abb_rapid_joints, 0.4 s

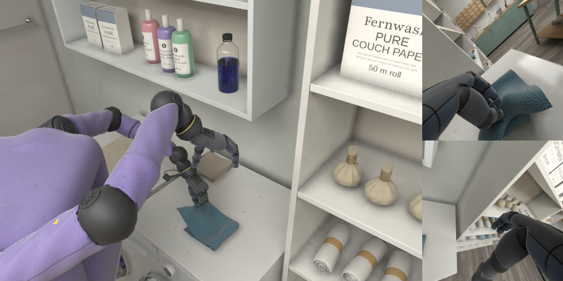R joints 119 -1 -91 76 -99 87 -103, 490 73 510, 0 0 -100, 100 0 0, 83, tips 17 -11 104, 26 92 107, 7 92 107. L joints 31 68 -58 96 91 -30 -34, 428 349 97, 5 -7 -100, -71 70 -8, 2, tips 17 -23 105, 26 -40 106, 7 -40 106. Torso joints 497. Camera 478 -628 1062, 1 82 -57, 100 -4 -5
T_ROB_R: MoveAbsJ [119.5,-1.0,-90.6,76.1,-98.8,87.4,-102.6], vmax, fine, tool0;
T_ROB_R: g_MoveTo 82.6;
T_ROB_R: Set_thumb [16.7,-10.8,104.2];
T_ROB_R: Set_index [26.3,91.8,106.6];
T_ROB_R: Set_middle [7.2,91.8,106.6];
T_ROB_L: MoveAbsJ [31.1,67.9,-57.7,96.4,90.8,-29.8,-34.3], vmax, fine, tool0;
T_ROB_L: g_MoveTo 1.7;
T_ROB_L: Set_thumb [17.2,-23.1,105.3];
T_ROB_L: Set_index [26.3,-40.4,106.3];
T_ROB_L: Set_middle [7.2,-40.5,106.3];
Set_torso [497.4];

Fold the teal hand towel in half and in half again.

T_ROB_L: MoveAbsJ [38.5,63.5,-57.4,98.2,81.9,-37.2,-22.3], vmax, fine, tool0;
T_ROB_L: g_MoveTo 0.0;
T_ROB_L: Set_thumb [21.1,-56.7,90.7];
T_ROB_L: Set_index [26.3,-19.6,91.6];
T_ROB_L: Set_middle [7.2,-28.7,99.6];
